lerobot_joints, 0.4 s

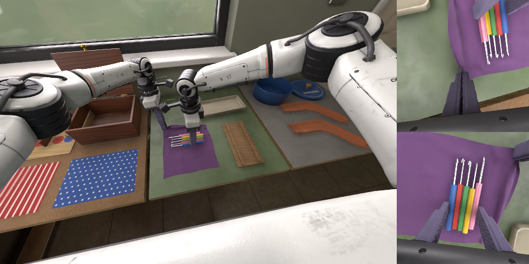R joints 100 12 -118 84 -76 66 -25, 484 -45 25, 0 0 -100, 100 2 0, 57. L joints 88 3 -112 35 -61 84 -62, 567 76 24, -21 -10 -97, -98 3 21, 2. Torso joints 303. Base. Head -10 52. Camera 144 -13 495, 61 -11 -79, -17 -98 0
{"right_j1.pos": 99.9, "right_j2.pos": 12.2, "right_j3.pos": -117.9, "right_j4.pos": 83.5, "right_j5.pos": -76.4, "right_j6.pos": 65.9, "right_j7.pos": -24.9, "right_grip.pos": 44, "left_j1.pos": 88.5, "left_j2.pos": 2.6, "left_j3.pos": -112.1, "left_j4.pos": 35.5, "left_j5.pos": -61.3, "left_j6.pos": 83.6, "left_j7.pos": -61.8, "left_grip.pos": 1, "t1.pos": 303.4, "forward.pos": 0.0, "left.pos": 0.0, "turn_left.pos": 0.0, "pan.pos": -10.1, "tilt.pos": 52.0}

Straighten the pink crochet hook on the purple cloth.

{"right_j1.pos": 100.1, "right_j2.pos": 12.3, "right_j3.pos": -117.7, "right_j4.pos": 83.4, "right_j5.pos": -76.2, "right_j6.pos": 66.2, "right_j7.pos": -25.1, "right_grip.pos": 41, "left_j1.pos": 88.4, "left_j2.pos": 2.5, "left_j3.pos": -112.1, "left_j4.pos": 35.4, "left_j5.pos": -61.3, "left_j6.pos": 83.6, "left_j7.pos": -61.8, "left_grip.pos": 0, "t1.pos": 303.4, "forward.pos": 0.0, "left.pos": 0.0, "turn_left.pos": 0.0, "pan.pos": -10.2, "tilt.pos": 52.0}
